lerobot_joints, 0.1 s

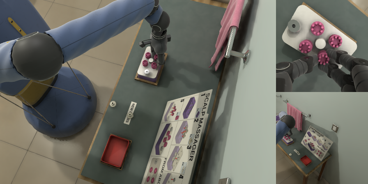R joints 123 -10 -115 86 -61 34 57, 691 295 87, 0 0 -100, -65 76 0, 3, tips 0 -16 175, 15 17 178, -15 2 175. Torso joints 479. Camera 942 -239 1114, -23 30 -93, 87 48 -5
{"j1.pos": 122.5, "j2.pos": -10.4, "j3.pos": -115.2, "j4.pos": 85.9, "j5.pos": -60.7, "j6.pos": 33.6, "j7.pos": 57.2, "grip.pos": 2, "thumb_x.pos": 0.0, "thumb_y.pos": -16.5, "thumb_z.pos": 175.4, "index_x.pos": 15.2, "index_y.pos": 17.3, "index_z.pos": 178.0, "middle_x.pos": -15.2, "middle_y.pos": 1.8, "middle_z.pos": 175.4, "t1.pos": 479.3}

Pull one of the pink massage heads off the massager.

{"j1.pos": 122.8, "j2.pos": -10.4, "j3.pos": -115.0, "j4.pos": 85.9, "j5.pos": -60.9, "j6.pos": 33.8, "j7.pos": 57.2, "grip.pos": 0, "thumb_x.pos": 0.0, "thumb_y.pos": -6.7, "thumb_z.pos": 171.3, "index_x.pos": 15.2, "index_y.pos": 5.0, "index_z.pos": 173.3, "middle_x.pos": -15.2, "middle_y.pos": -0.3, "middle_z.pos": 174.6, "t1.pos": 479.5}
